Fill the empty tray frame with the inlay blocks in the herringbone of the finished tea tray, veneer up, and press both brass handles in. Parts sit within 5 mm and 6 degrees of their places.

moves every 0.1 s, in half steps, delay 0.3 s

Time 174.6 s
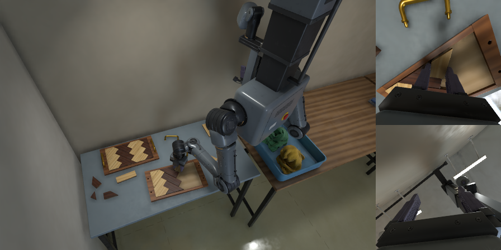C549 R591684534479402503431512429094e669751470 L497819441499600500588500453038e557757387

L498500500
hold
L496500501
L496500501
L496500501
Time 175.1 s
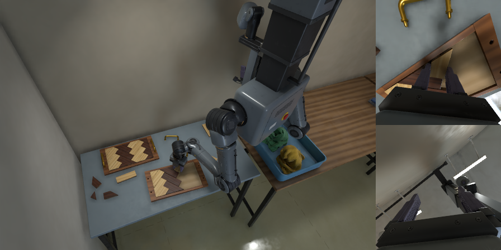C549 R591684534479402503431512429094e669751470 L497820441499600500588500453038e558757388

hold
hold
L500500500
hold
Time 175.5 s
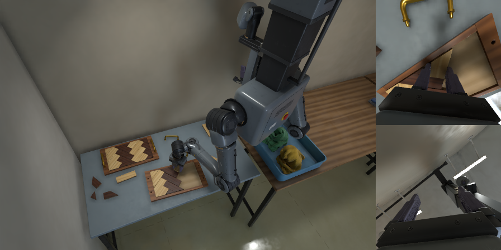C549 R591684534479402503431512429094e669751470 L496820441499600500588501453038e558758389

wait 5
L498500500500498500500
L496500499
hold
hold
hold
hold
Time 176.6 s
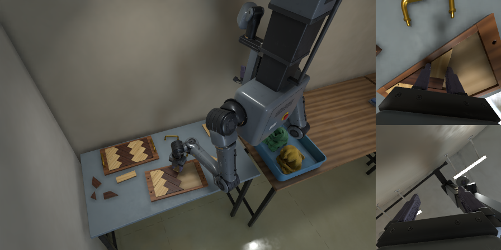C549 R592684534479402503431512429094e669751470 L495820441499600500589500454038e558758389

hold
hold
hold
L500498500500500500514
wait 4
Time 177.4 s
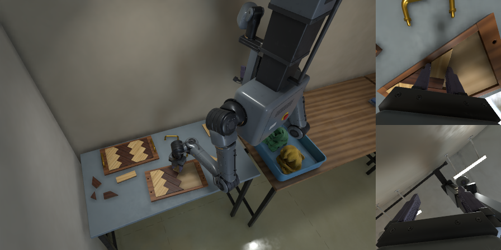C549 R591684534479402503431512429094e669751470 L495820441499600500589500454038e557758389

hold
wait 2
L500496500
L500490502
L503484507
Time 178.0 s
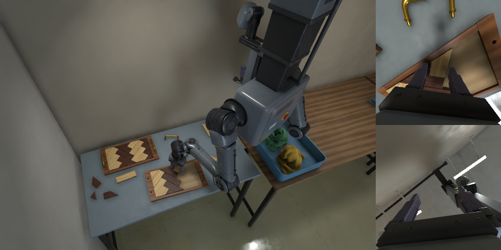C549 R591684534479402503431512429094e669751470 L495820441499600500589500454052e557758389

L508480513500502500500
L518486527500514500500
L526494541500526500500
L529500547500534500500
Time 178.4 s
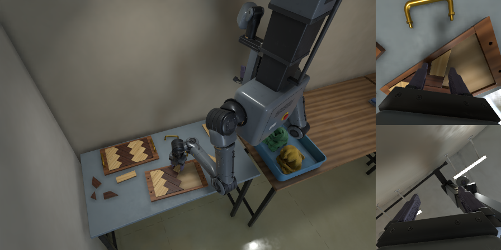C549 R591684534479402503431512429094e669751470 L496817442499600500589501454052e554757386

L527502547500536500500
L523500544500536498500
L524498542500538498500
L526500542502538500500
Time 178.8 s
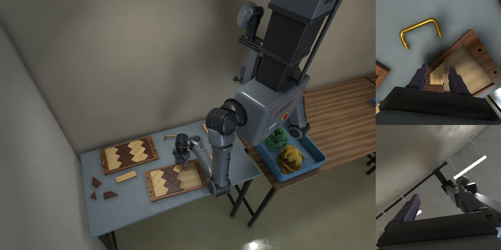C549 R592684534479402503431512429094e669751470 L501816451499600499577500436052e547757382

L530500543502536500500
L529498545500536498500
L525498544500538500500
L523498544500538500500
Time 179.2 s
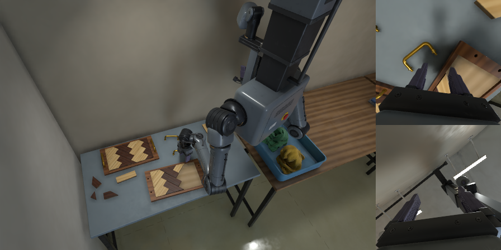C549 R591684534479402503431512429094e669751470 L507816461499600500556500417052e542758384

L526498542500538500500
L526498542500536498500
L526500542500536498500
L527500545502538500500
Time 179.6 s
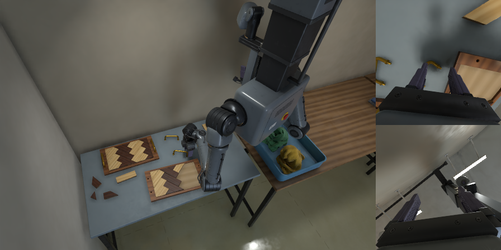C549 R591684534479402503431512429094e669751470 L513816471499600500530500404052e537759388

L527500545502536500500
L528500543500536500500
L528502543500538500500
L528500543500538498500
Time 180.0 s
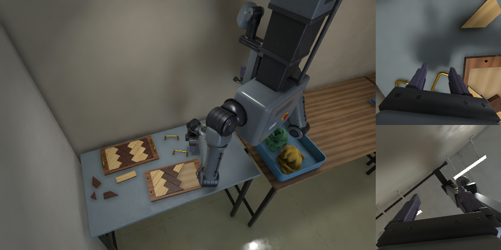C549 R591684534479402503431512429094e669751470 L519816480499600500501500400052e535761394

L530500543500536498500
L529500545500536500500
L527498545500536500500
L528498543500536500500
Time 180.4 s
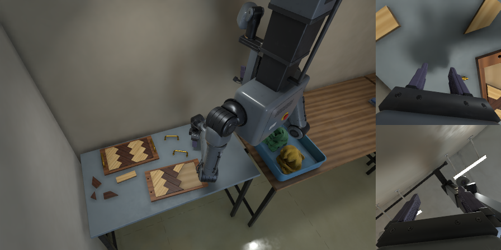C549 R591684534479402504431512429094e669751470 L525816490500600500472500404052e535762402

L530500541502538500500
L530500541502538498500
L528502539500536498500
L529502537500536500500
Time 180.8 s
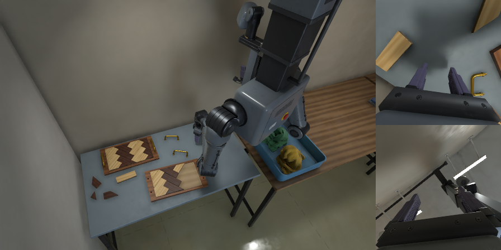C549 R591684534479402503431512429094e669751470 L531816500499600500446500416052e535762410

L529500537500536500500
L529498537500536500500
L526498541500536500500
L526500542500536500500
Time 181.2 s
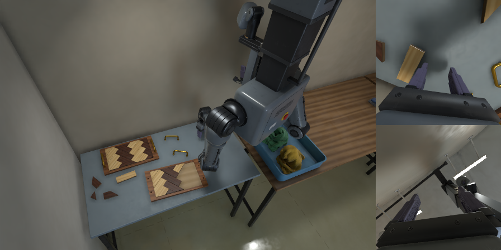C549 R591684534479402503431512429094e669751470 L538816509500600500425500434052e538762418

L527502545500532500500
L530506543500518500500
L527508537
L515514521
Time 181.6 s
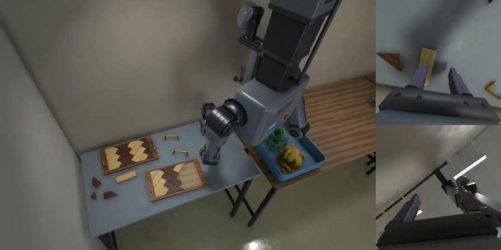C549 R591684534479402504431512429094e669751470 L544816518500600500409500458052e540761427

L505518507
L500516500
L500512502
hold
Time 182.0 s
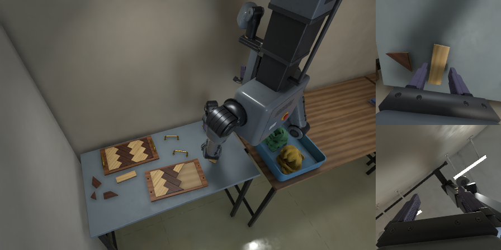C549 R592684534479402503431512429094e669751470 L548819524499600500408499462052e542760434

hold
hold
hold
hold
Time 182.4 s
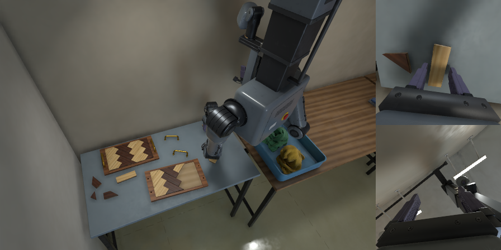C549 R591684534479402503431512429094e669751470 L548821525500600500408500462052e543760435

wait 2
L500502500
L502506500
L502508502
L501508504
L499506504
L498506502
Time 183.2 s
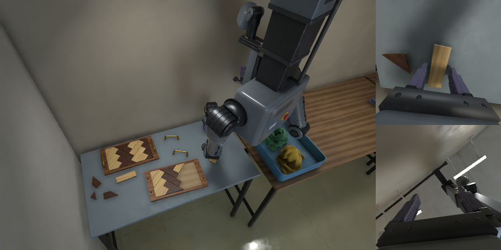C549 R591684534479402503431512429094e669751470 L549822525500600500408500462052e543760435

L498508498
L500506498
hold
hold
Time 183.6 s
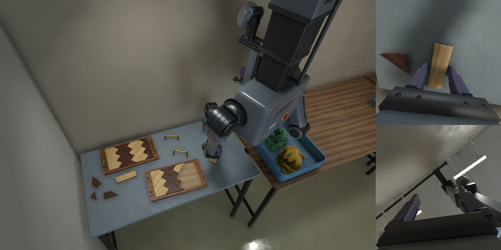C549 R591684534479402503431512429094e669751470 L548823525500600500408500462052e543759436

L500500500
hold
hold
hold
L502498500
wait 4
